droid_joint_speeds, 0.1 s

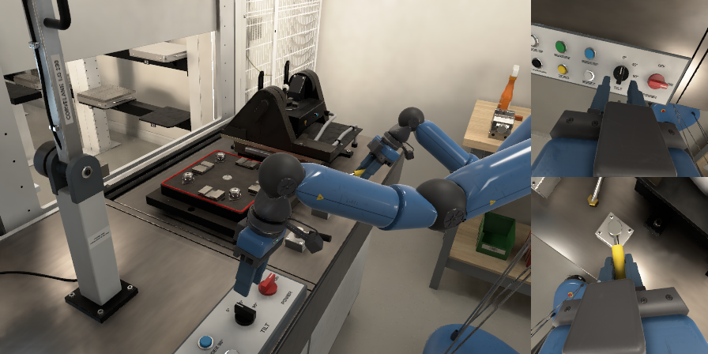R joints -19 17 109 8 -94 -26, 580 -13 45, 45 30 -84, 71 -69 14, 22. L joints 42 60 52 0 -99 -42, 593 678 129, 17 15 -97, 1 -99 -15, 33. Torso joints 649. Camera 312 1147 653, 42 -77 -49, -87 -49 4

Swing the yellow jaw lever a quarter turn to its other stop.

[0.15, 0.05, -0.08, 0.27, -0.05, -0.39, 0.81, 0.00, -0.01, 0.02, 0.00, -0.01, 0.00, 0.64, 0.000]
